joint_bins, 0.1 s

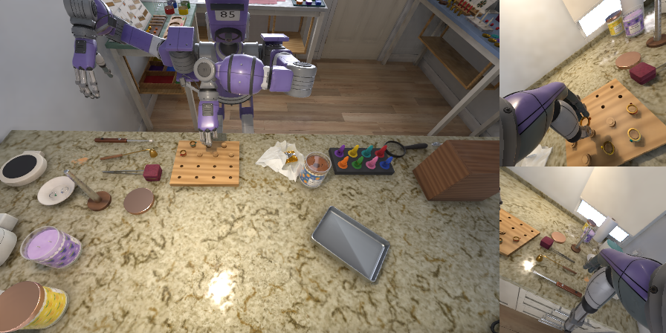R joints 111 119 -36 121 109 -87 18, 297 -438 207, 0 1 -100, 99 -12 0, 96, tips 15 -12 123, 21 106 124, 4 106 125, -13 107 122. L joints 141 11 -86 110 72 -97 98, 463 -80 101, 1 0 -100, -100 -1 -1, 15, tips 15 -30 124, 23 -60 125, 6 -61 125, -10 -42 56. Torso joints 330. Base. Camera 1003 16 694, -57 6 -82, 5 100 4

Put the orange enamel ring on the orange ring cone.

128 128 127 128 128 128 128 255 128 128 128 128 128 128 128 128 128 128 128 128 130 143 131 137 133 126 124 0 128 127 127 128 128 128 128 129 127 128 128 128 128 128 128 128
